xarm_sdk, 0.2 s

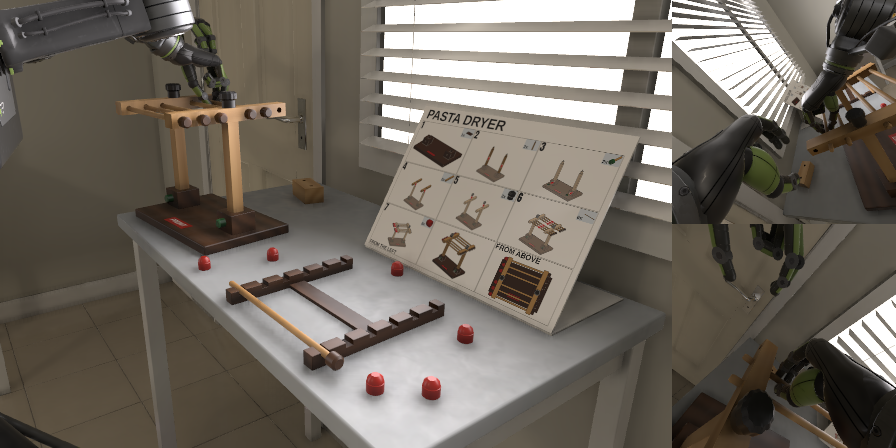R 471 216 258, 25 4 -97, 90 34 25, 6, tips 14 38 125, 21 59 125, 4 58 124, -10 40 66, -22 39 60. L 472 355 337, 24 -35 -91, -51 75 -42, 46, tips 15 -16 124, 23 -77 125, 6 -77 125, -10 -40 66, -21 -39 59. Base. Camera 257 -1054 401, 35 88 -33, 93 -37 0
right.set_servo_cartesian([470.9, 216.3, 258.3, 165.3, 2.8, 110.1])
right.set_gripper_position(50)
right.move_thumb(13.5, 37.7, 124.9)
right.move_index(21.4, 58.5, 125.4)
right.move_middle(3.5, 58.3, 124.2)
right.move_ring(-9.7, 40.0, 65.8)
right.move_little(-21.6, 38.9, 59.7)
left.set_servo_cartesian([472.3, 354.6, 337.3, -155.2, 0.0, -145.5])
left.set_gripper_position(408)
left.move_thumb(15.2, -16.4, 124.3)
left.move_index(23.5, -77.4, 125.3)
left.move_middle(6.0, -77.4, 125.3)
left.move_ring(-9.8, -39.9, 66.0)
left.move_little(-21.4, -39.4, 59.2)
base.move(0.0, 0.0, 0.0)

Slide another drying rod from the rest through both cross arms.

right.set_servo_cartesian([470.0, 217.4, 259.1, 165.3, 2.8, 110.1])
right.set_gripper_position(0)
right.move_thumb(13.5, 38.7, 124.9)
right.move_index(21.4, 57.5, 125.4)
right.move_middle(3.5, 57.3, 124.2)
right.move_little(-21.1, 39.1, 59.7)
left.set_servo_cartesian([472.3, 354.8, 337.3, -155.2, 0.0, -145.4])
left.set_gripper_position(409)
left.move_thumb(15.2, -16.9, 124.3)
left.move_index(23.5, -77.6, 125.3)
left.move_middle(6.0, -76.8, 125.2)
left.move_ring(-9.8, -39.8, 66.0)
left.move_little(-20.9, -39.5, 58.4)
base.move(0.1, -0.1, 0.0)
